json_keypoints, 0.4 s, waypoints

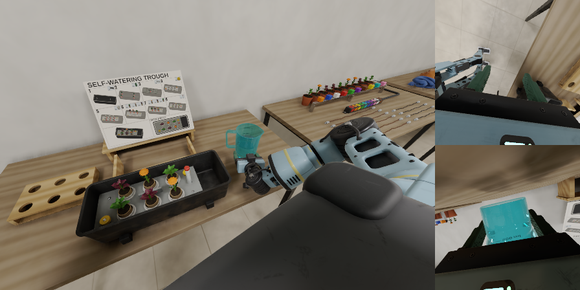R 519 -440 887, 87 -44 -24, 45 89 0, 85. L 326 342 1063, 0 0 -100, 100 -2 0, 69. Base. Head -32 41. Camera 127 -45 1417, 64 -39 -66, -52 -85 0
{"right": {"points": [414.9, -387.0, 916.2, 495.1, -486.4, 887.0, 542.6, -392.6, 887.2]}, "left": {"points": [325.7, 341.1, 1182.8, 370.6, 340.8, 1062.8, 281.1, 342.4, 1062.7]}, "base": [0.0, 0.0, 0.000], "head": [-0.551, 0.721]}

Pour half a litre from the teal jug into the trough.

{"right": {"points": [391.2, -383.8, 937.8, 477.5, -475.3, 909.1, 516.9, -388.9, 909.2]}, "left": {"points": [325.1, 341.8, 1182.6, 370.0, 341.5, 1062.7, 280.6, 343.1, 1062.5]}}
